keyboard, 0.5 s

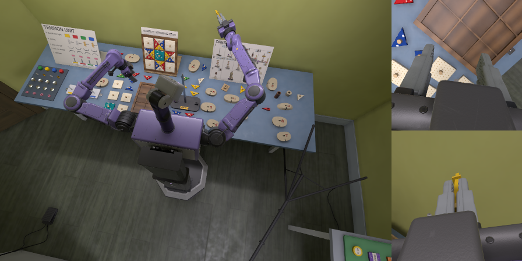R 139 840 1044, -34 -1 94, 90 -31 32, 7. L -423 1088 810, 24 97 9, 36 0 -93, 58. Base. Camera 1331, -1 93 36, 100 1 0

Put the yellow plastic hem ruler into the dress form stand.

R> a19 r23 s11 i8 q6 l2 x7
